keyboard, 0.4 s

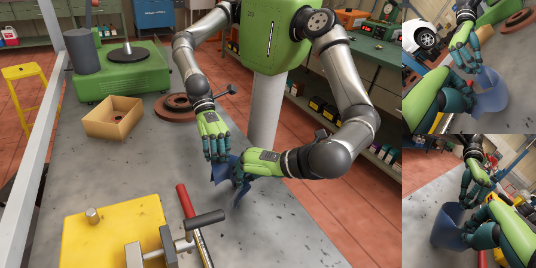R 58 472 534, 14 94 -30, 30 -33 -90, 0, tips 15 37 125, 22 51 126, 4 53 125, -12 47 121, -28 49 110. L 110 473 461, -28 94 19, 82 34 -46, 0, tips 16 -39 126, 21 -53 126, 4 -50 125, -12 -47 122, -28 -49 109. Camera 581, 0 59 81, 100 1 0

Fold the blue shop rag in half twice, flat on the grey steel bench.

R> a16 f14 w8 k4 q9 x1 L> a30 f7 w24 i1 e8 j3
